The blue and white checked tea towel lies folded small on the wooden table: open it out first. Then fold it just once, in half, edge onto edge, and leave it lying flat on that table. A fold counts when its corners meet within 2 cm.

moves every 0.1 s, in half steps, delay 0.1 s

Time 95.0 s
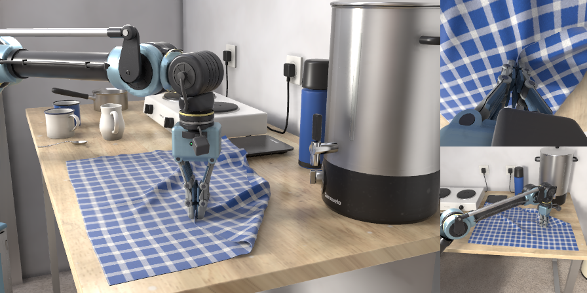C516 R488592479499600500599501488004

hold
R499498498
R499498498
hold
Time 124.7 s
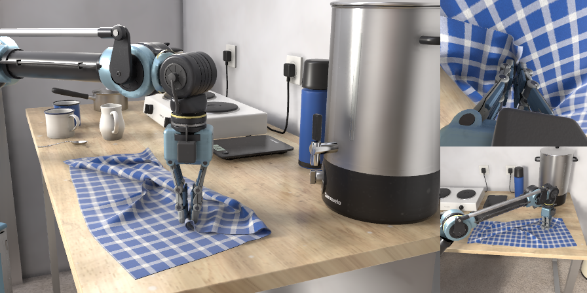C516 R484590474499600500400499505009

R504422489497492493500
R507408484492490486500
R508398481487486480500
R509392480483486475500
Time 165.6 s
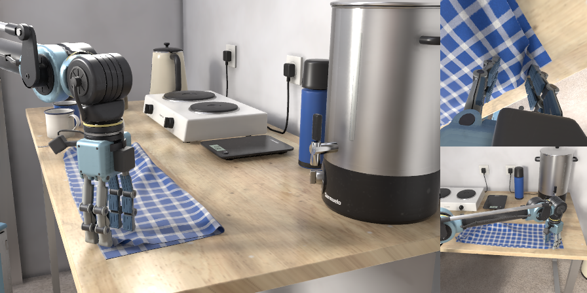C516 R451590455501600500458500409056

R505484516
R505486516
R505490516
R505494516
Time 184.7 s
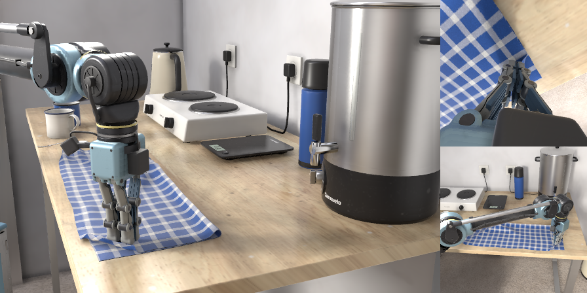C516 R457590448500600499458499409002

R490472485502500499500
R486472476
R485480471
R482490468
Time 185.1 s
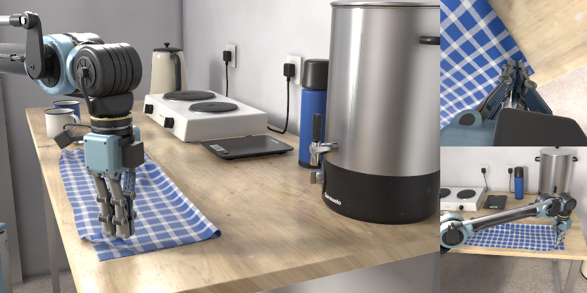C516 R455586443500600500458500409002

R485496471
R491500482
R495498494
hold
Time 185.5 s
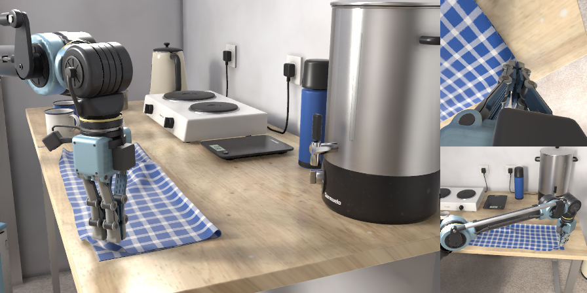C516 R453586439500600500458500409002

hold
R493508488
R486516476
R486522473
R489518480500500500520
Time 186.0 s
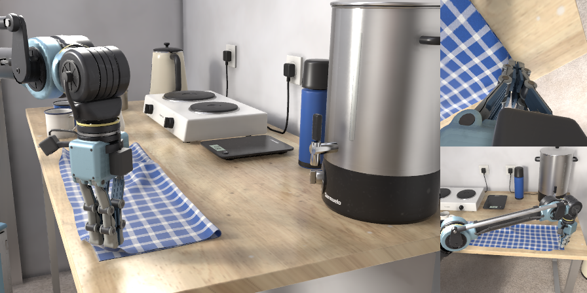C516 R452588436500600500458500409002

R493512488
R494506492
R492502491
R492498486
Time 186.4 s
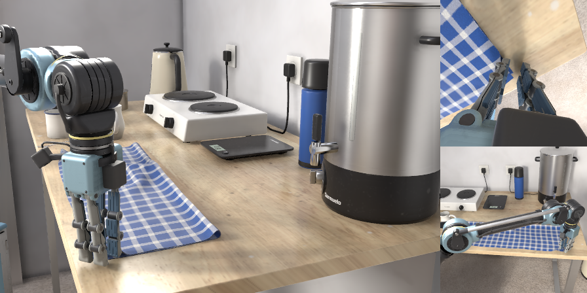C516 R451591433500600500458500409022

R489496480
R488498479
R489498483
R495498494
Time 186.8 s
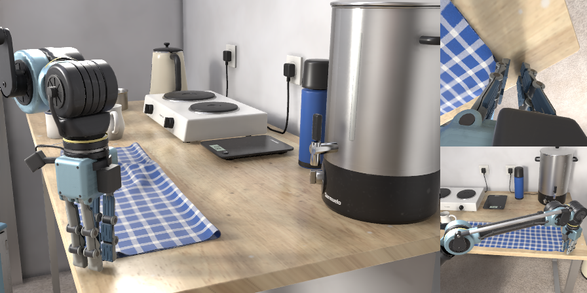C516 R448591429500600500458500409022

hold
hold
hold
R498500501
R498502501
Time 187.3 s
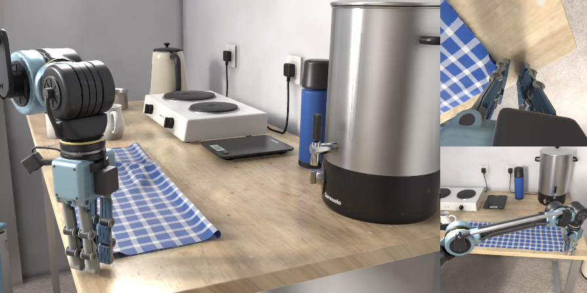C516 R448591429500600500458500409022

R498504501
R498504501
R498498501
hold
hold
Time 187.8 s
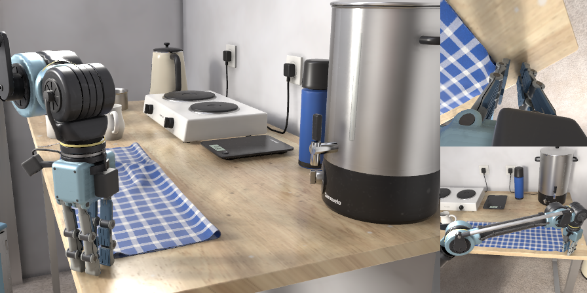C516 R448592429500600500458500409022

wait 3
R498494501500500500522
R500476503
R503458510500504500500
R515450534500518500500
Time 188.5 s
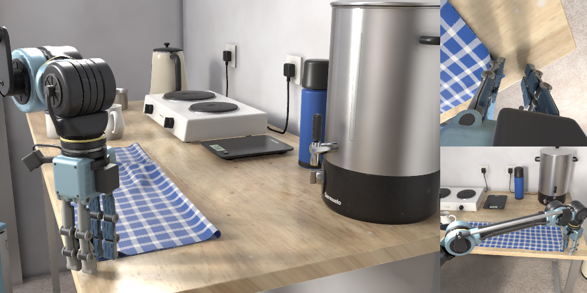C516 R449589429500600500458500409045

R528454557500530500500
R529464562497530500500
R523474548497522500500
R510484525500512500500
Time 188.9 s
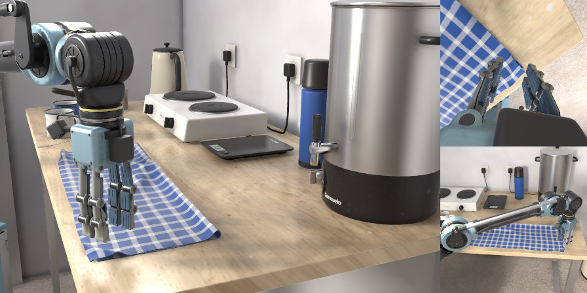C516 R454581440500600499440499420044

hold
R498498501502502499500
hold
hold
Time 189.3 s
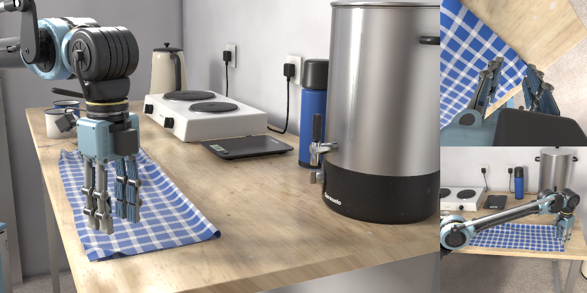C516 R455580442500600500439500421044

R517496515500508500494
R536496532499516498500
R561498554499526498500
R574498564500534497500
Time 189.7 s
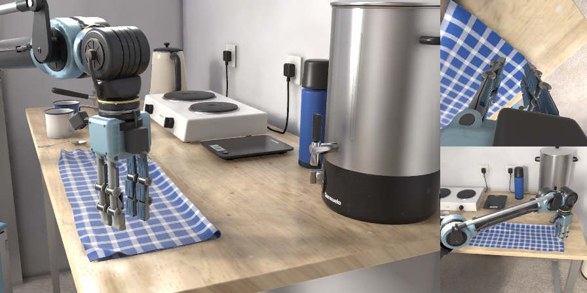C516 R460580446500600499433500426038

R587498574500540497500
R587498574499540496500
R581504569499536496500
R568512559500532497500
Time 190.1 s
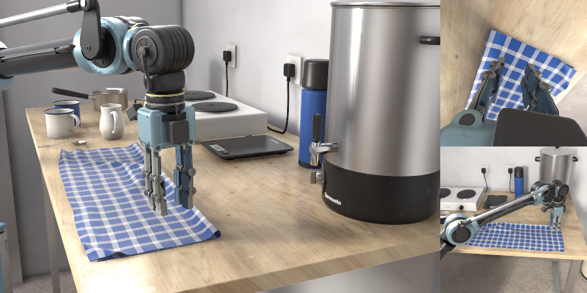C516 R481581462502600498413501450038

R548526541502524499500
R533536525503516500500
R516538510503508503500
R507534505504502505500
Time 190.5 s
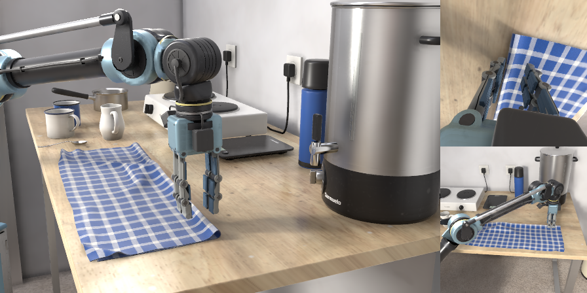C516 R489588468501600499407501462038

R500520500
hold
hold
hold
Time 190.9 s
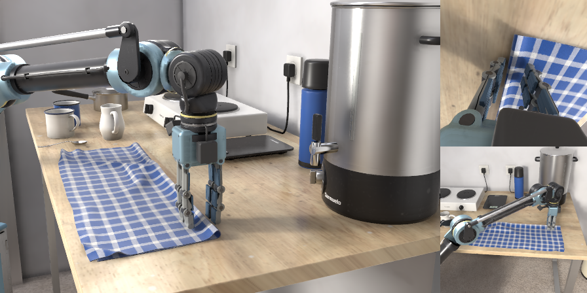C516 R489590468500600500408500462038

R501496504497500497488
R505494506497500493475
R508494507
R508498504499502498486
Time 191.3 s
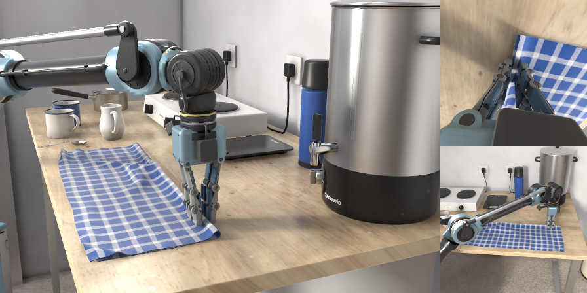C516 R490590469503600499408502462013

R507500505
R504498505
R503498503
R501498502
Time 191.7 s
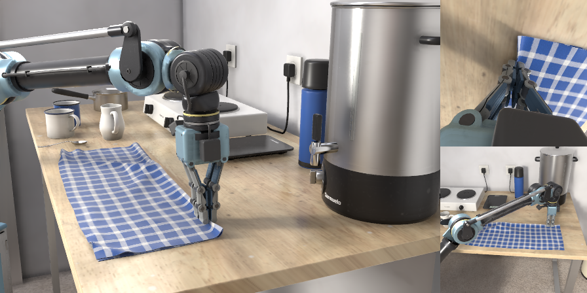C516 R492590470503600498407502463002

hold
hold
R501498502499498498516
R504498502497498497500
R504496502496500495500
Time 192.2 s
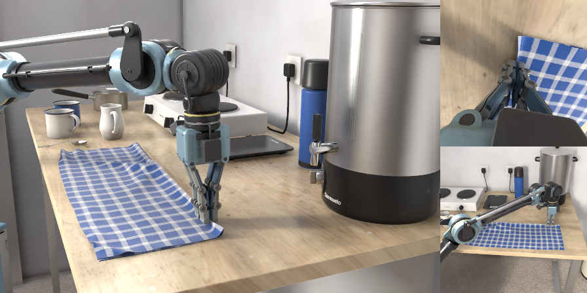C516 R492591470503600498407502462006

R504496502498500494500
R507496505
R511496507497500497500
R515496509496500495500
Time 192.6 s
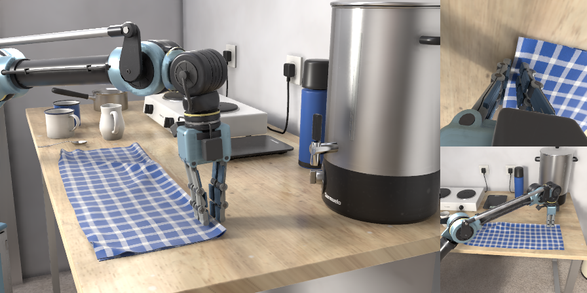C516 R494590470506600496408504462018

R517496509498500494500
R512498508499500496500
hold
R498496501
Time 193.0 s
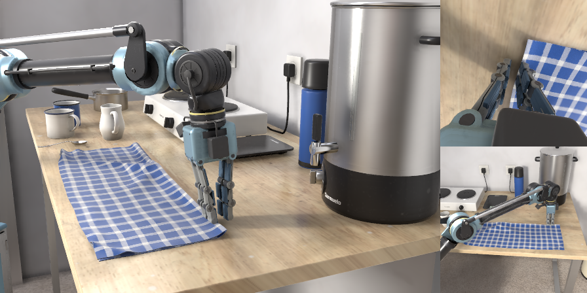C516 R497590472509599495408506462018

hold
hold
R498498501
R498500501
R498502501
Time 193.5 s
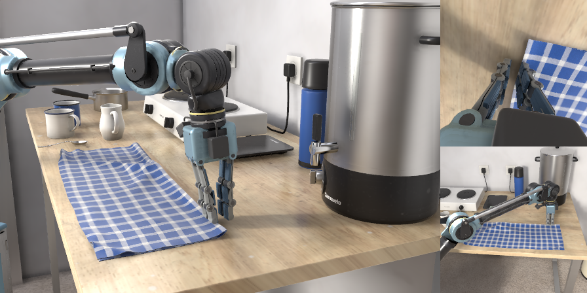C516 R497591472509599495408507462018

R498504501
R498504501
R497504500
R498498501
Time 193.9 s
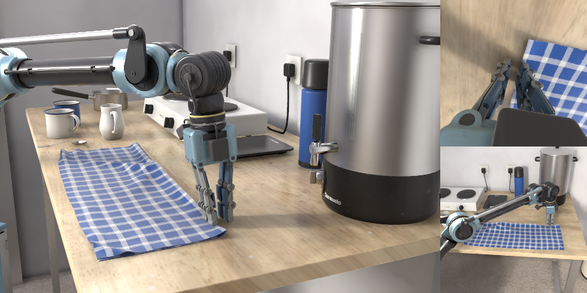C516 R497592472509599495408507462018

R498498501
hold
hold
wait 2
R497480500
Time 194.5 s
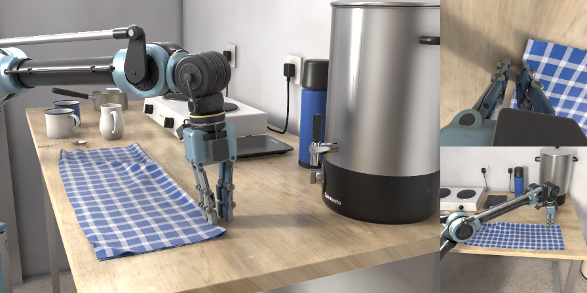C516 R497592472509599495408507462018

R496460498499500498520
R485446491499496498500
R471442483497494500500
R453434471497490500500
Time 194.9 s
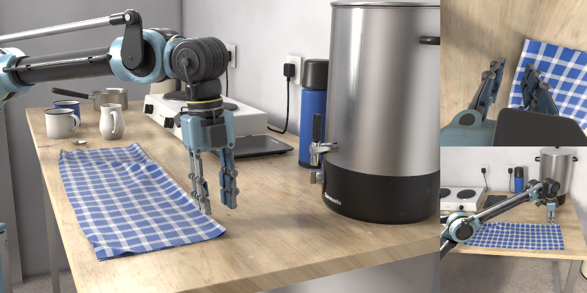C516 R494582470510599494409506460038

R446428464496488498500
R444430463496488498500
R449434469496490498500
R459450474496492498500
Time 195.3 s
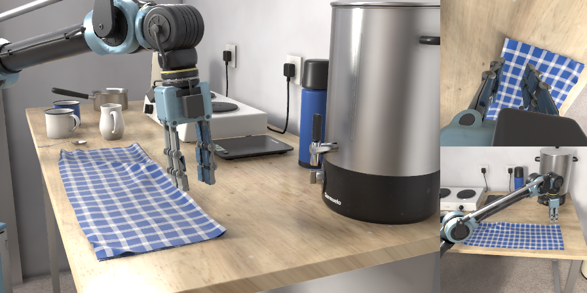C516 R483568463511599493412506452038

R471464483497494500500
R485482491
R492492496
hold
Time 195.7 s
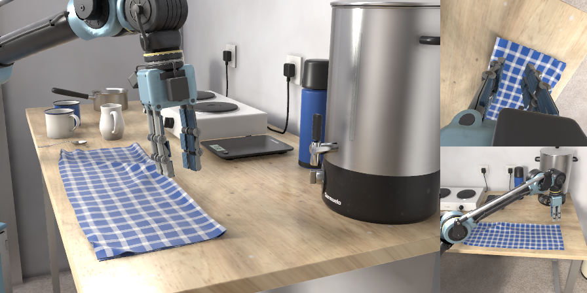C516 R480564460511599492414506450038

hold
R485498522
R468498546501500502500
R449494574503502503500
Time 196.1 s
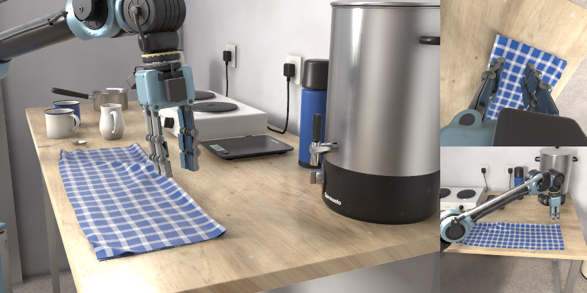C516 R477564465511599492414506450038

R440498589504504505500
R429496606505504506500
R424498612506504508500
R420498618506504508500
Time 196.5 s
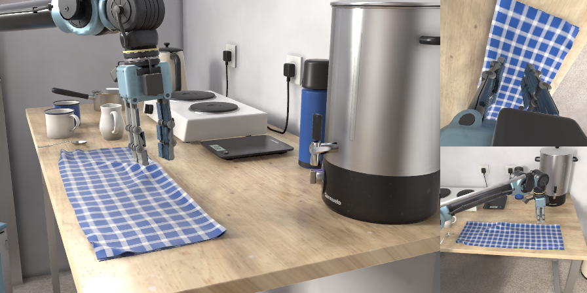C516 R465565482508600494412504452038

R421498619506502508500
R420498618506502508500
R422498617506504508503
R420500615505504506503
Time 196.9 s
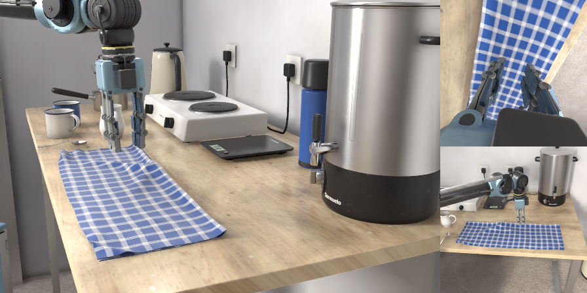C516 R447565509503600497411501455039

R420504615505504506500
R418508615505504503500
R419514616504504502500
R418516615501504502500
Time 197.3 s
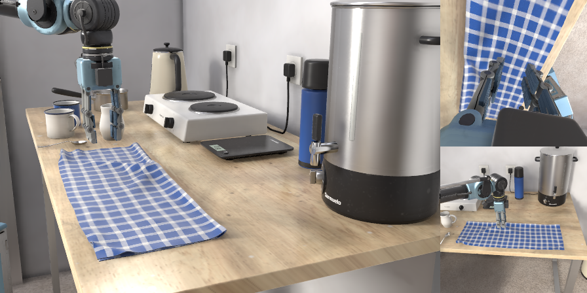C516 R431568533501600499410500457041

R419516613501504502500
R418516612503504500500
R418518612503504500500
R418520612501504502500
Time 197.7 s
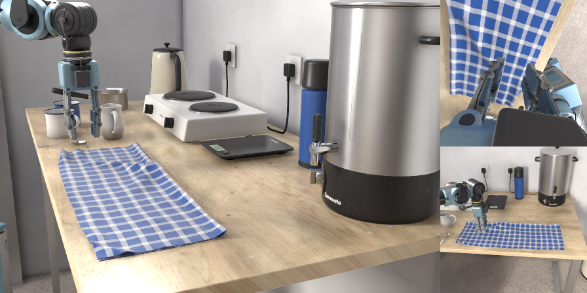C516 R416571553501600499409500460041

R421520609501504502500
R431526596503506500500
R444536581503506500500
R458538559503506500500
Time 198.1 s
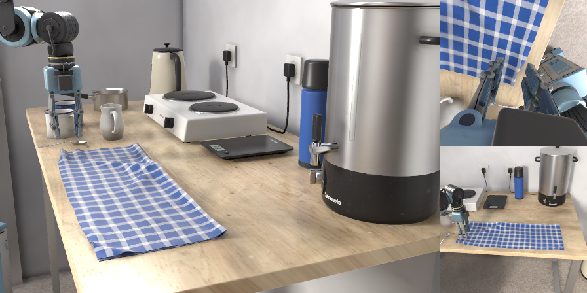C516 R401577574501600499407500463041

R471532544
R485518522
R495504509501502502500
hold
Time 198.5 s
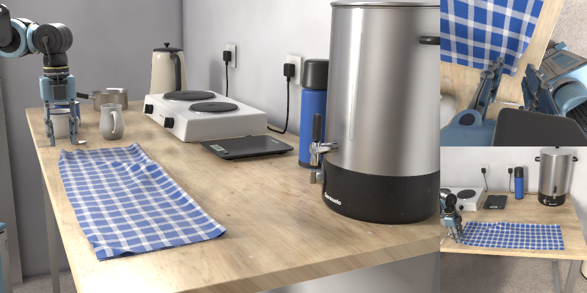C516 R396583581500600499406500465041

hold
R496500501500500500460
R491504502
R488506502
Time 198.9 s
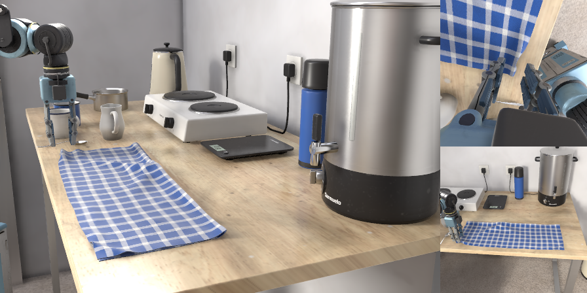C516 R396584581500600499406500466030

R490508500503502500500
R490508500
R493508501
R497510503
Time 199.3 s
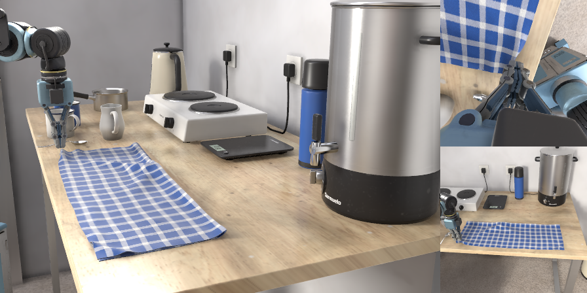C516 R394586581500600501406500467000

R503514503
R507514505
R509512505
R509510505
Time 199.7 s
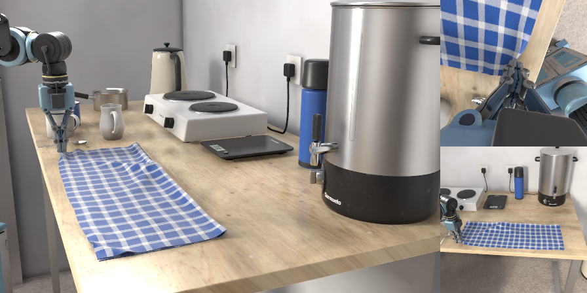C516 R395589582500600501406500467000

R508510507
R504508505
hold
hold
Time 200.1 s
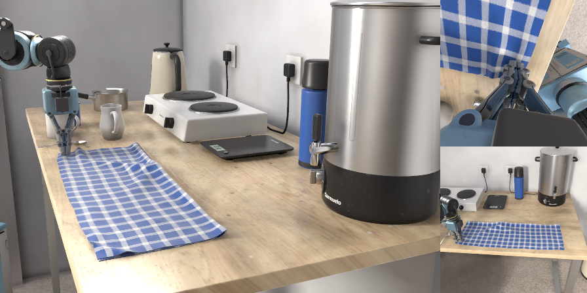C516 R397591583500600501406500467000

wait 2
R498500501
R498504501
R498506501
R498504501
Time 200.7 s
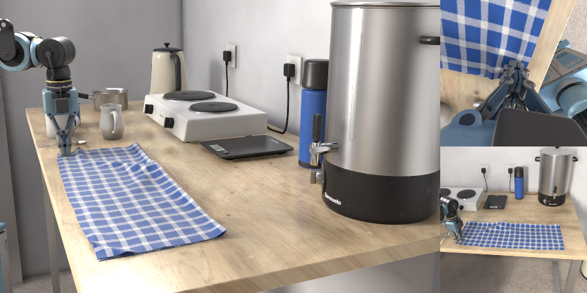C516 R397592583500600501406500467000

R498498501
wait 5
R498478501
R504460502500500500540
R521452507
